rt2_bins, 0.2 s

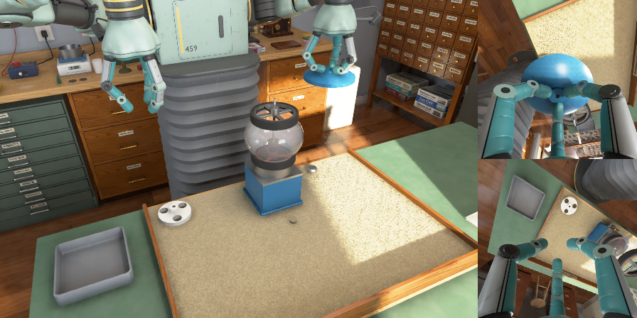R 497 -222 1137, 0 0 -100, -5 100 0, 36, tips 0 -26 147, 22 13 147, -22 13 147. L 442 209 1115, 0 -1 -100, 97 26 0, 22, tips 0 19 132, 16 -9 132, -16 -9 132. Base. Camera 1120 -246 1393, -80 26 -55, 33 94 -3

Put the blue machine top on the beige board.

0 128 128 128 128 128 128 190 128 128 128 128 128 128 128 128 128 126 158 110 129 129 106 242 128 128 128 128 128 128 128 128 128 128 128 128
